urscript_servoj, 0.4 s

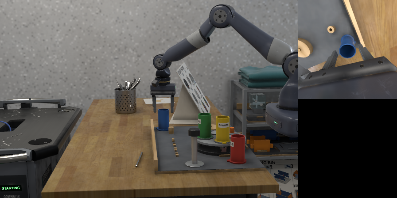R joints 27 62 58 0 60 -105, 581 -262 106, 0 0 -100, 98 -21 0, 68. Torso joints 520. Base. Camera 752 1704 534, -5 -98 -19, -100 6 -3
servoj([0.4651, 1.0767, 1.0168, -0.0025, 1.0475, -1.8270])
rq_move(96)
set_torso([0.520])
set_base([0.000, 0.000, 0.0000])

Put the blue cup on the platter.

servoj([0.4635, 1.1117, 1.0207, -0.0026, 1.0070, -1.8253])
set_base([0.000, 0.000, 0.0001])
